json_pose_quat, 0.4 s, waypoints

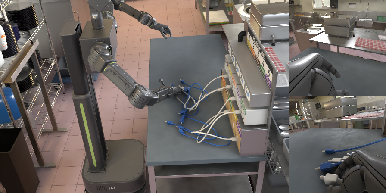R 444 17 12, -27 72 -65, 93 37 3, 14, tips 13 20 104, 13 59 105, 6 36 62, -8 34 55, -18 33 50. L 446 355 228, 42 -50 -76, -77 -64 0, 17, tips 13 -19 104, 13 -60 105, 5 -37 62, -8 -34 56, -18 -33 50. Base. Camera 412 -1790 1178, -7 83 -55, 100 2 -9
{"right": {"position": [0.444, 0.017, 0.012], "rotation": [0.342, -0.503, -0.755, -0.246], "gripper": 0.014, "thumb": [0.013, 0.020, 0.104], "index": [0.013, 0.059, 0.105], "middle": [0.006, 0.036, 0.062], "ring": [-0.008, 0.034, 0.055], "little": [-0.018, 0.033, 0.050]}, "left": {"position": [0.446, 0.355, 0.228], "rotation": [0.146, 0.851, -0.396, 0.313], "gripper": 0.017, "thumb": [0.013, -0.019, 0.104], "index": [0.013, -0.060, 0.105], "middle": [0.005, -0.037, 0.062], "ring": [-0.008, -0.034, 0.056], "little": [-0.018, -0.033, 0.050]}, "base": [0.000, 0.000, 0.000]}

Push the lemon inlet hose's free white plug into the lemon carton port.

{"right": {"position": [0.444, 0.017, 0.011], "rotation": [0.343, -0.503, -0.755, -0.245], "gripper": 0.008, "thumb": [0.013, 0.024, 0.104], "index": [0.013, 0.054, 0.105], "little": [-0.018, 0.033, 0.051]}, "left": {"rotation": [0.147, 0.850, -0.396, 0.314], "index": [0.013, -0.059, 0.105], "little": [-0.018, -0.033, 0.051]}}
